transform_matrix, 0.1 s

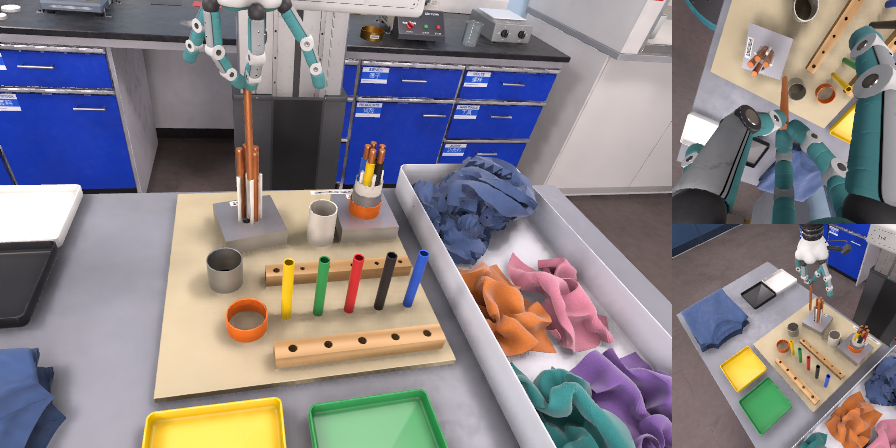R 425 -130 326, 1 1 -100, 91 -41 0, 6, tips 0 -10 146, 90 -29 145, 7 8 147, -7 9 146, -96 -31 142. Camera 995 -156 548, -74 23 -63, 21 97 11
matrix: 0.406 0.914 0.007 0.425 0.914 -0.406 0.008 -0.130 0.010 0.004 -1.000 0.326; gripper: 0.006; thumb: 0.000 -0.010 0.146; index: 0.090 -0.029 0.145; middle: 0.007 0.008 0.147; ring: -0.007 0.009 0.146; little: -0.096 -0.031 0.142

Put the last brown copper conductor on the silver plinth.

matrix: 0.405 0.914 0.005 0.405 0.914 -0.405 0.005 -0.136 0.006 0.002 -1.000 0.324; gripper: 0.000; thumb: 0.000 0.004 0.137; index: 0.089 -0.029 0.145; middle: -0.002 -0.002 0.139; ring: 0.001 0.000 0.139
